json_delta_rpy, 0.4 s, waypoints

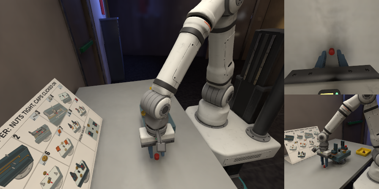R 409 199 29, -1 0 -100, 100 0 -1, 32. Base. Camera 481 508 474, -9 -86 -51, -99 14 -6

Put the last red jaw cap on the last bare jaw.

{"arm": {"position": {"x": 0.3, "y": 0.2, "z": -13.8}, "rotation": {"roll": 0.1, "pitch": 0.0, "yaw": 0.0}}}
